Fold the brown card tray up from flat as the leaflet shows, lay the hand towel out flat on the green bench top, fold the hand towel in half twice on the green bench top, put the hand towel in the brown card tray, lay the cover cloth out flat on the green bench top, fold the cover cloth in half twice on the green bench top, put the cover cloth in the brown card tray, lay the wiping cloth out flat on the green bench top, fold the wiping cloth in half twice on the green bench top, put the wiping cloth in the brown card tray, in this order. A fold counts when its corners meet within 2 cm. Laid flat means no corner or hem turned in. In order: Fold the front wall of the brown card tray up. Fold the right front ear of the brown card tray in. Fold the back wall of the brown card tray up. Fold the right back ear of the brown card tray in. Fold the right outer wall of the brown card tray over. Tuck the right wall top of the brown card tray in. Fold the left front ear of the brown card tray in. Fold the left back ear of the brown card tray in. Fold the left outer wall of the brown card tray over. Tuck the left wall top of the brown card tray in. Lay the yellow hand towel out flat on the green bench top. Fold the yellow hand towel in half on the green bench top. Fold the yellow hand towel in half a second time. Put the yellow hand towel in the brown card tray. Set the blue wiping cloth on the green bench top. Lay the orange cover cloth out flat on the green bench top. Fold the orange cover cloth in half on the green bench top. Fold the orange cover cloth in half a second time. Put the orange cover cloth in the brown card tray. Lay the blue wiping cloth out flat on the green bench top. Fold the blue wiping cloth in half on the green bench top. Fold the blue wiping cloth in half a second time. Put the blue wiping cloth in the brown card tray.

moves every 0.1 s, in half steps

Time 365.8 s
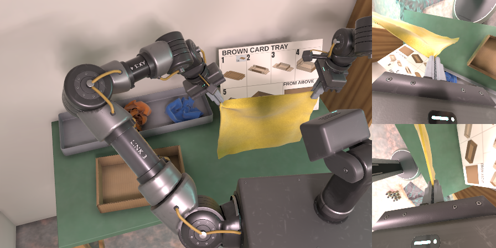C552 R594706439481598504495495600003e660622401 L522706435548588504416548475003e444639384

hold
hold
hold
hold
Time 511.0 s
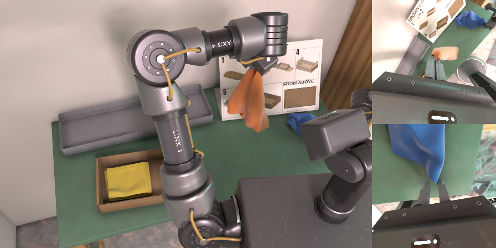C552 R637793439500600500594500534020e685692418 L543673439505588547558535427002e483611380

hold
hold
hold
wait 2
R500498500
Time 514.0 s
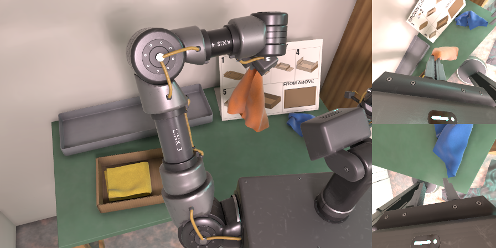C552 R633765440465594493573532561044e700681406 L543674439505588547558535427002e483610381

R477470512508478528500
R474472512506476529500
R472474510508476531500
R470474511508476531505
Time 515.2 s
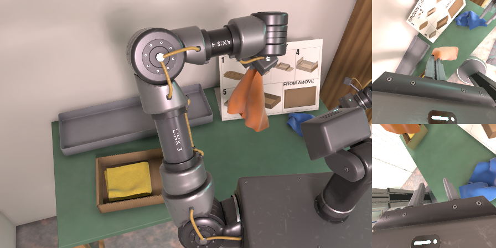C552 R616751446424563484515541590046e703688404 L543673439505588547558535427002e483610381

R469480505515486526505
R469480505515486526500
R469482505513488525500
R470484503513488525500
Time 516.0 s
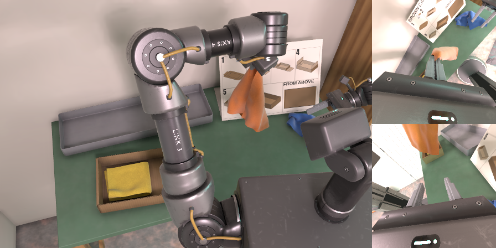C552 R603744448410537479487522597051e700696406 L543673439505588547558535427002e483610381

R476492503511494518503
R477494502510496516500
R477492502511496515497
R479494500511496515500
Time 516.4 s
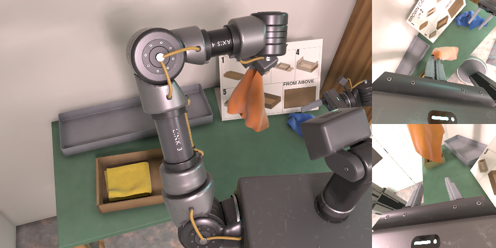C552 R598743448407529479482513598049e699700407 L543673439505588547558535427002e483610381

R482494500509496514500
R483494501508496512500
R483496501508498512500
R482496500506498511500
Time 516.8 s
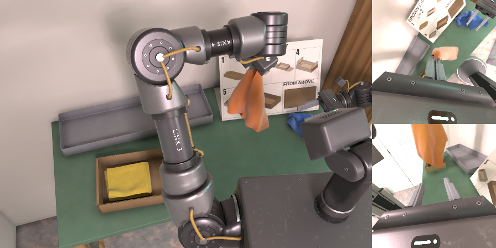C552 R595742449405522478479505598049e697703408 L543673439505588547558535427002e483610381

R483496498508498509500
R484496500508498509500
hold
hold
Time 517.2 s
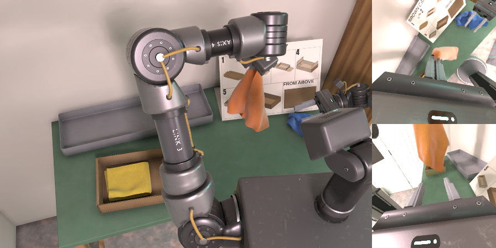C552 R592741449404518478478500597049e696706408 L543673439505588547558535427002e483610381

R500498500
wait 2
L500500500500494497500
L500500500498490496500
L500500500500488494500
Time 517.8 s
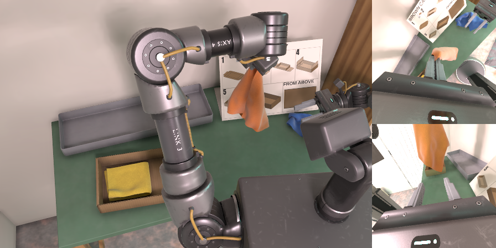C552 R592741449404518478478500597049e696706408 L543673439505588547561535428002e484610381

L501498498500488494500
L500498497498488493500
L500500497498486493500
L498500499499484492500
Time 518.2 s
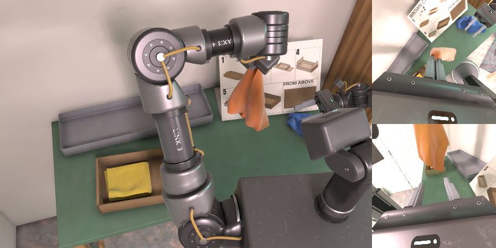C552 R592741449404518478478500597049e696706408 L543673439505589546569531434002e484611381

L500500500499484492500
L499498502499482492500e502494489
Re500494503 L499500502498482490500e507488480
L498498499498480490500
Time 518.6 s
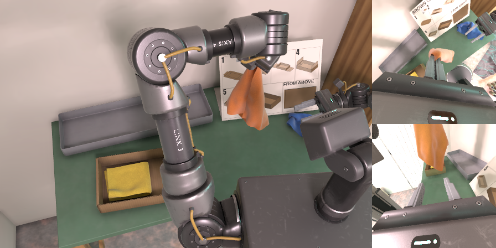C552 R592741449404518478478501597049e696705408 L543673439504589546577527442002e484610380

L500498497498480490500
L498500499499478489500
L500500500498476487500
L500500500498474487500
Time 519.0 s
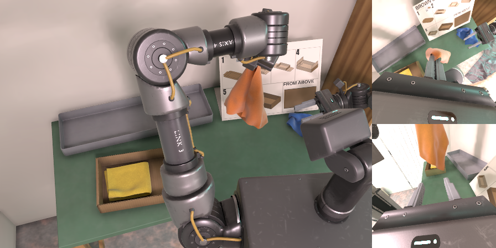C552 R592741449404518478478500597049e696705408 L543673439504589546587520454002e484610380

L501498498498474487500
L501498498496472486500
L500498497498470485500
L500500500498468485500
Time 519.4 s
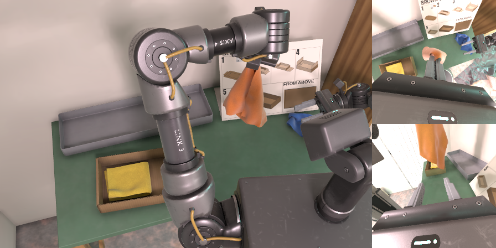C552 R592741449404518478478500597049e696705408 L543673439504589545596509474002e484610381

L499500502498468485500
L500500500498468485500e504494493
L500498500498466485500e506488484
L501498498498466485500
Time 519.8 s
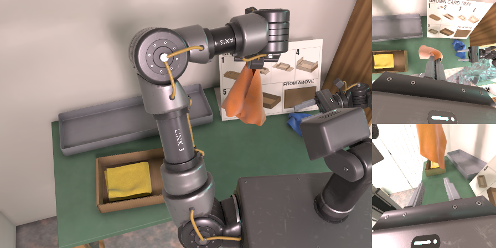C552 R592741449404518478478501597049e696705408 L543673439504590544600499493002e485609380

L501498498497464482500
L500500500497464482500
L499500502496466483500e500500500
L500500500498478490500
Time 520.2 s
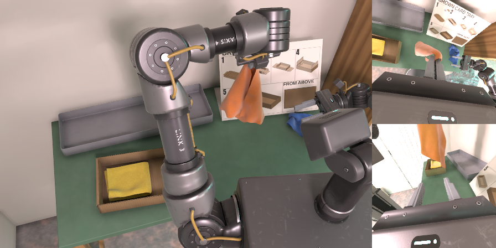C552 R592741449404518478478500597049e696705408 L543673439504590543597486521002e485610380

hold
L500498497
hold
hold
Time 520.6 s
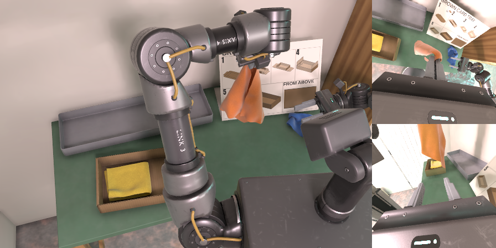C552 R592741448404518478478500597049e696705408 L543673439504590543596484525002e485609380

hold
hold
L500500500
L497500500
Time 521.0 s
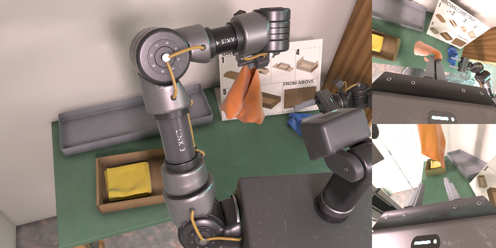C552 R592741449404518478478500597049e696705408 L543673439504590543596484525002e485609380

L497500500
hold
hold
hold
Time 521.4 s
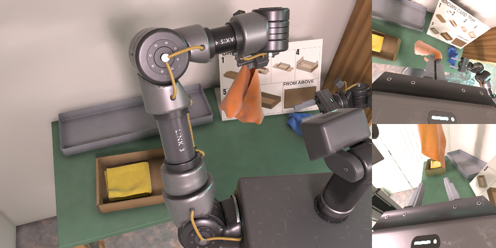C552 R592741449404518478478500597049e696705408 L543673439504590543596484525002e485610380

L501500498498498499500
L500500500498486493500
L500500500498472487500
L497500500498464485500e501496496
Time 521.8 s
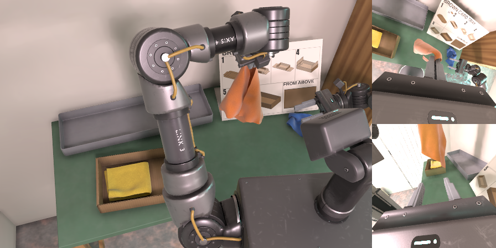C552 R592741449404518478478500597049e696705408 L543673439504591542592481534002e485610381

L500500500498466485500e505490488
L500498500498466485500
L501498498498466485500
L500500500498468485500
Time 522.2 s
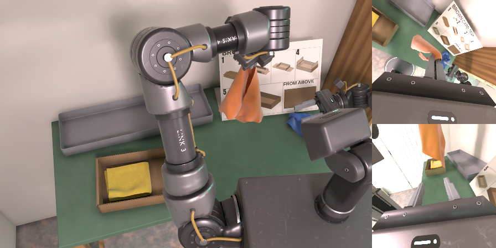C552 R592741448404518478478500597049e696705408 L543673439503591542579472555002e486609380

L499500502498470485500
L497500500498470487500
L498498499498470487500
L503498497498472487500
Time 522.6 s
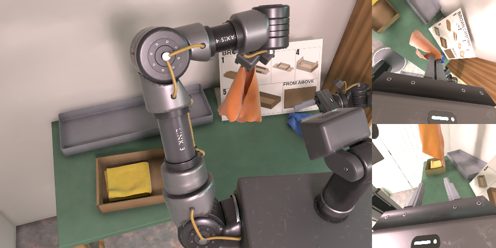C552 R592741449404518478478500597049e696705408 L542673439503591541562466571002e486610381

L501498498499474489500e501500498
L500500500498476490500
L498500499498478490500e504494490
L500500500498480490500e505490485
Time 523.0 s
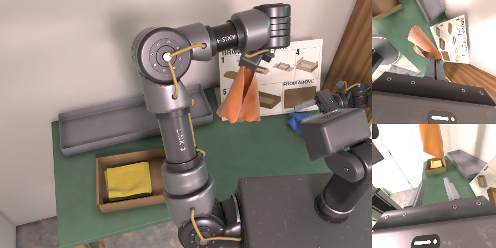C552 R592741449404518478478500597049e696705408 L543673439503592540546463581002e486610380

L500500500499482492500
L501498498499482492500
L498500499498482493500
L499500502498484493500
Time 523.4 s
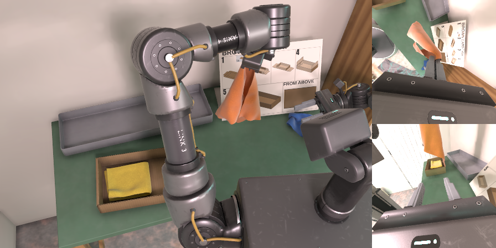C552 R592741448404518478478500597049e696705408 L543672439503592540535461585002e486609379

L500500500498486493500
L501498498500486494500
L500498497500486494500
L500500500500488494500
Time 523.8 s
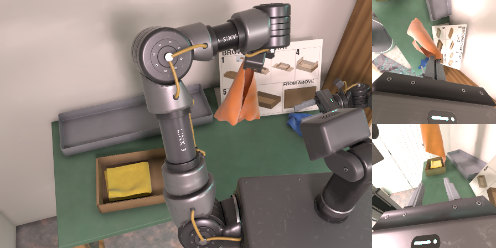C552 R592741449404518478478500597049e696705408 L543672439503592539522461589002e486609380

L500500500498488496500
L499500502500492497500
hold
hold
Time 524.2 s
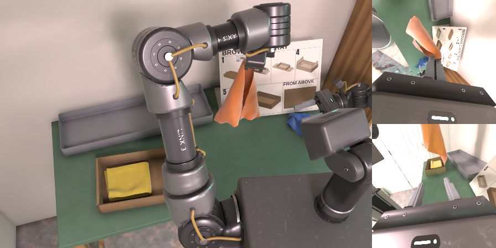C552 R592741449404518478478500597049e696705408 L543673439503592539516461590002e486610380

L500500497
hold
hold
hold
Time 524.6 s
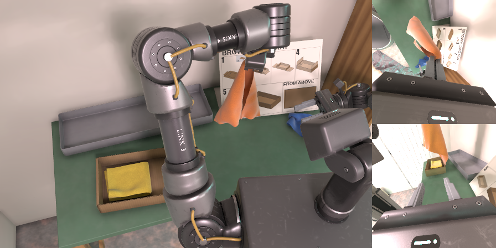C552 R592741449404518478478500597049e696705408 L543673439503592539517461590002e486610380

hold
hold
hold
hold
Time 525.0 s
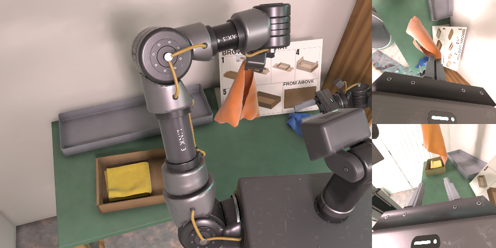C552 R592741449404518478478500597049e696705408 L543673439503592539517461590002e486610380

hold
hold
hold
hold
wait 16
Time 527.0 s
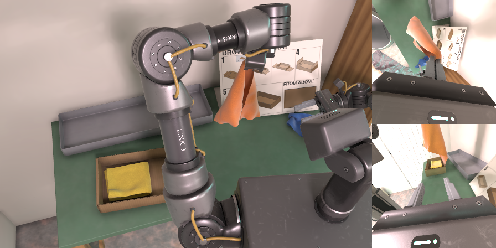C552 R592741449404518478478500597049e696705408 L543673439503592539517461590002e486610380

R486494488500504503503
R470486477502510504495
R455480463500518506500
R443474453499522507488
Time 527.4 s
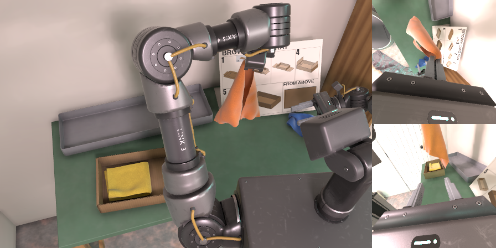C552 R587739445402516484484500599051e698707406 L543673439503592539517461590002e486610380

R431466445501526511500
R422460440501528514496
R425462440500526516500
R432464447498522514500
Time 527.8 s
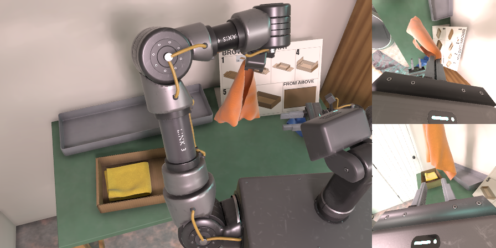C552 R572732433400507502502499600036e698714403 L543673439503592539517461590002e486610380

R446472458498518511500e478532507
R458480472499514510500
R475492483
R491498492500502503503
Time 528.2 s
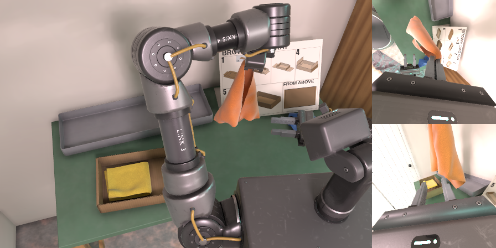C552 R564728427401501512512500599036e694720405 L543673439503592539517461590002e486610380

hold
R502500501499500502496
hold
R500500500500500500500
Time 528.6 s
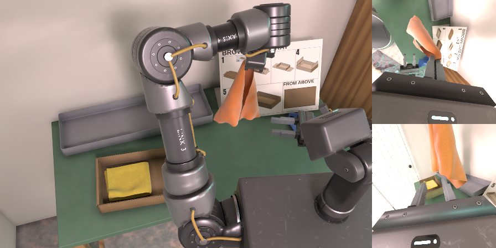C552 R564728427401500512512501599034e694720405 L543673439503592539517461590002e486610380

hold
hold
hold
R506500502500498500500 L500500500500504503500
R513500503 L500500500499510504500
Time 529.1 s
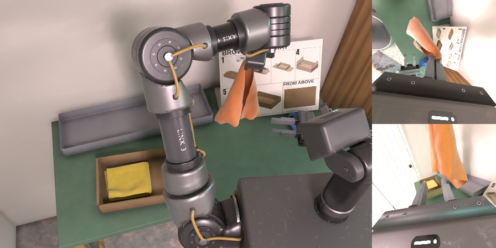C552 R564728427401500512512500599034e694720404 L543673439503592539519461590002e486609380

R517498504500496500500 L500498500500512506500
R517500504500496500500 L501498498500512506500
R519500506502494501500 L500498497500514506500
R520500507 L498500499500514506500
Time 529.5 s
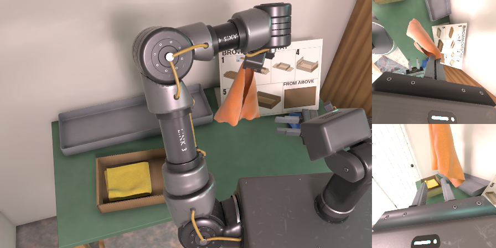C552 R568728428400500508508500600034e697718403 L543672439503592539529462588002e487609380

R522500508500494500500 L500500500500514506500e499496492
R520500507500494500500 L500500500500514506500
R523500507500494500500 L501500498500514506500
R523500507500494500500 L501500498500514506500
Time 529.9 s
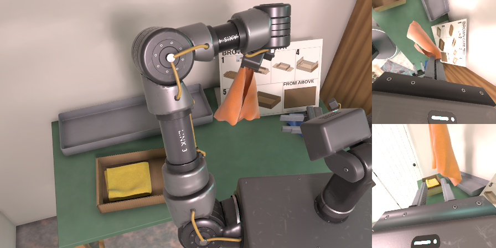C552 R573727430400500505505500600034e700716401 L543673439503592539539463584002e487609379

R523500507500494500500 L500500500502516507500
R522500508500494500505 L500500500502516507500
R519500509500492500500 L500500500502516507500
R515500507500492500500 L500498500500518506500
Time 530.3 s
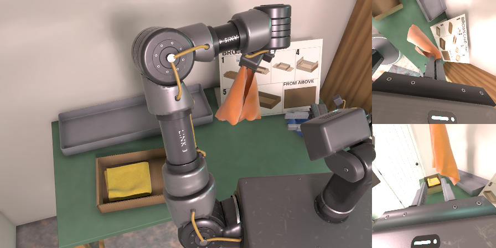C552 R577728431400500500500500600039e702714400 L543673439503592540550464579002e487608379

R510502506500492497500 L500498500501518508500
R508500507500492497497 L500500500501520508500
R508500509501490496500 L501500498501520508500
R508500509501490496500e495482512 L500500500501520508500
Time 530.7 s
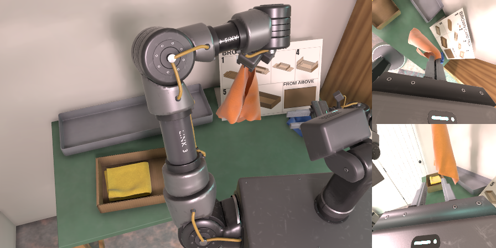C552 R579728433400502494494500600036e701712401 L543672439504592539562467571002e487608378

R508500509500490497500 L500500500501522508500
R508500509500490497500 L500500500502522510500
R506500511501490498500 L501500498502524510500
R505498512501490498500 L501498498502524510500
